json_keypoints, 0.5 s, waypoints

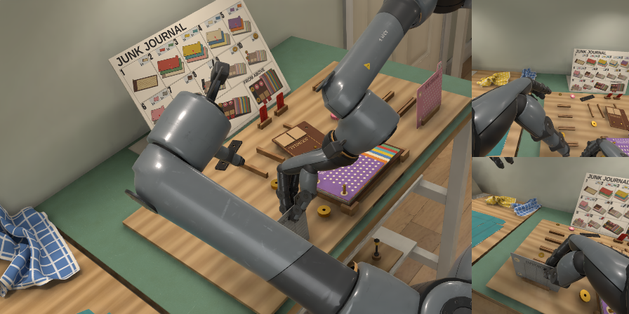R 493 266 902, 3 47 -88, 98 -19 -7, 0, tips 16 40 123, 24 51 125, 6 52 124, -13 52 122. L 573 377 1087, -2 -61 -79, -98 -12 12, 96, tips 17 13 122, 29 -106 123, 6 -107 125, -18 -107 121. Base. Camera 127 865 1581, 49 -63 -61, -84 -52 -14
{"right": {"points": [489.7, 209.9, 1007.7, 483.5, 268.0, 902.3, 503.1, 264.2, 901.0], "thumb": [16.3, 40.0, 122.7], "index": [23.8, 51.2, 125.0], "middle": [5.6, 52.0, 123.6], "ring": [-13.0, 51.9, 121.6]}, "left": {"points": [575.7, 449.9, 1182.4, 516.2, 369.7, 1094.2, 630.4, 384.1, 1080.2], "thumb": [16.9, 12.6, 122.0], "index": [29.1, -106.0, 123.5], "middle": [5.6, -106.9, 124.6], "ring": [-18.0, -107.0, 121.0]}, "base": [0.0, 0.0, 0.000]}

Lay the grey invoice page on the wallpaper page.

{"right": {"points": [489.0, 209.5, 1020.9, 482.9, 267.6, 915.6, 502.5, 263.8, 914.3], "thumb": [22.6, 76.1, 101.6], "index": [21.8, 26.2, 112.0], "middle": [5.6, 41.3, 117.9], "ring": [-12.0, 44.1, 118.1]}, "left": {"points": [575.5, 449.7, 1182.6, 516.0, 369.5, 1094.3, 630.3, 383.9, 1080.4]}, "base": [-0.3, 0.0, 0.000]}
